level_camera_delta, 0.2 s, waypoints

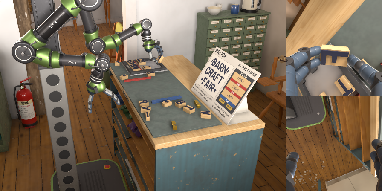R -202 780 1373, 27 96 5, 95 -27 17, 126, tips 0 -75 146, 12 74 147, -12 74 147. L 96 747 1961, 54 82 21, -44 48 -76, 45, tips 0 31 145, 12 -31 147, -12 -31 147. Base. Camera 876, 0 47 89, 100 1 0

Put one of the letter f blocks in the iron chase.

R500500500500500499500i500500500m500500500 L487505512476463509486t500489498i500508498m500508499 B500500500
